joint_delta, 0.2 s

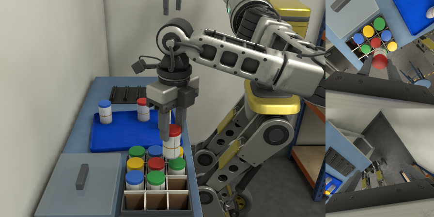R joints 111 73 -82 120 -70 110 -109, 331 -304 267, 0 0 -100, -34 -94 0, 110. L joints 103 112 -90 118 92 -103 -30, 243 494 166, 1 0 -100, -59 -81 0, 39. Torso joints 376. Base. Camera 191 1054 533, 11 -87 -48, -99 -13 1

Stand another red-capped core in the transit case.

R501499501499501501500500 L459528523456490518426495 B500500500
